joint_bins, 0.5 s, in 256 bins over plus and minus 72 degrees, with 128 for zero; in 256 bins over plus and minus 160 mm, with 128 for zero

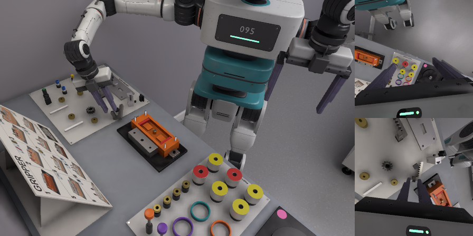R joints 74 84 -81 97 104 -85 -9, 371 -425 914, -10 28 -96, -34 89 30, 24. L joints 135 37 -107 99 -54 96 -121, 407 167 1174, 0 0 -100, 0 100 0, 128. Torso joints 386. Base. Camera 1012 -13 1613, -69 -15 -71, -29 95 8

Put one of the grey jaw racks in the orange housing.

123 127 126 129 126 135 129 48 128 128 128 128 128 128 128 255 128 128 128 128
